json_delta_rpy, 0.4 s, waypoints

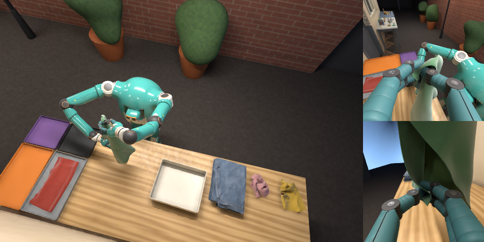R 401 -29 1032, 12 99 3, 99 -12 1, 0, tips 0 -5 146, 12 2 147, -12 4 147. L 441 0 1485, -32 -86 -39, -94 35 0, 0, tips 0 0 144, 12 -7 149, -12 -15 143. Base. Camera 854 498 2483, -48 -7 -87, -24 97 5

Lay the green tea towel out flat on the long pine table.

{"right": {"position": {"x": 63.8, "y": -13.1, "z": 4.0}, "rotation": {"roll": -18.1, "pitch": 6.4, "yaw": -17.4}, "thumb": {"thumb_x": 0.0, "thumb_y": 27.1, "thumb_z": -17.7}, "index": {"index_x": 0.0, "index_y": -22.6, "index_z": -13.2}, "middle": {"middle_x": 0.0, "middle_y": -20.8, "middle_z": -11.9}}, "left": {"position": {"x": 1.0, "y": 23.8, "z": -10.9}, "rotation": {"roll": 0.2, "pitch": -0.1, "yaw": 4.3}, "thumb": {"thumb_x": 0.0, "thumb_y": -21.2, "thumb_z": -14.4}, "index": {"index_x": 0.0, "index_y": 27.8, "index_z": -14.3}, "middle": {"middle_x": 0.0, "middle_y": 6.3, "middle_z": -2.8}}, "base": {"forward": 0.0, "left": -0.1, "turn_left": 0.0}}
